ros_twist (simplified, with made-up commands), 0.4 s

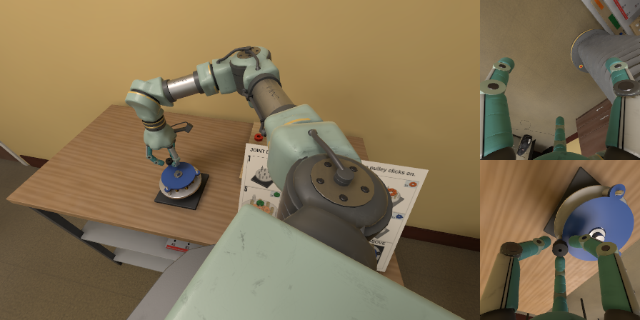R 519 -338 101, 0 0 -100, -38 92 0, 34, tips 0 -25 147, 22 12 146, -22 13 146. L 346 292 384, 0 0 -100, 0 -100 0, 142, tips 0 82 147, 71 -41 147, -71 -41 147. Base. Head -58 48. Camera 68 -67 623, 35 -57 -74, -85 -53 0

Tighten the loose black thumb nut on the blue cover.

right_twist: {linear: {x: -0.001, y: 0.000, z: -0.001}, angular: {x: 0.00, y: 0.00, z: -0.05}}
right_gripper: {position: 0.025}
right_thumb: {thumb_x: 0.000, thumb_y: 0.013, thumb_z: 0.000}
right_index: {index_x: -0.010, index_y: -0.001, index_z: 0.000}
right_middle: {middle_x: 0.010, middle_y: -0.005, middle_z: 0.000}
left_twist: {linear: {x: 0.000, y: 0.000, z: 0.000}, angular: {x: 0.00, y: 0.00, z: 0.00}}
left_gripper: {position: 0.142}
left_thumb: {thumb_x: 0.000, thumb_y: 0.000, thumb_z: 0.000}
left_index: {index_x: 0.000, index_y: 0.000, index_z: 0.000}
left_middle: {middle_x: 0.000, middle_y: 0.000, middle_z: 0.000}
cmd_vel: {linear: {x: 0.000, y: 0.000}, angular: {z: 0.000}}
head: {pan: 0.00, tilt: 0.00}
